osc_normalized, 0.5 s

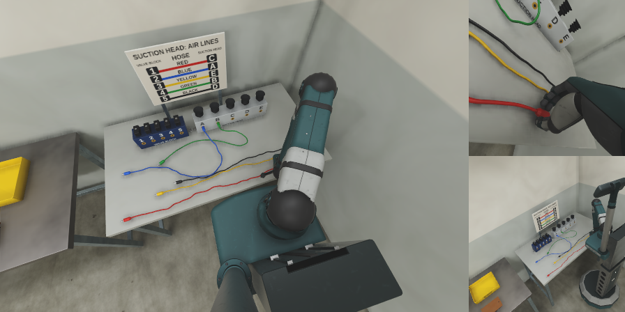R 340 -177 15, -4 -19 -98, 94 -33 2, 22, tips 14 28 124, 23 66 125, 7 65 126. Base. Head -15 62. Camera 1 157 928, 45 -12 -88, -25 -97 0

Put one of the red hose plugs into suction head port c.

[0.001, -0.002, -0.007, 0.105, -0.045, -0.170, 1.00, 0.015, 0.144, -0.049, -0.007, -0.056, -0.019, -0.007, -0.075, -0.030, 0.000, 0.000, 0.000, 0.000, 0.000]
